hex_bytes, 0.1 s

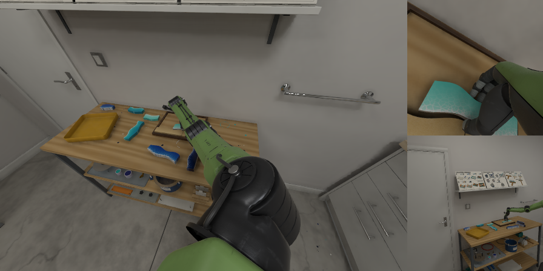R -123 611 672, -5 97 -22, 42 22 88, 40, tips 15 19 124, 24 74 126, 6 74 125, -10 40 66. Base. Head -57 46. Camera 1492, 0 72 70, 100 0 0

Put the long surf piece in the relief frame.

8007F27FF800800800961800800800800800800800800800800800800800800800800800
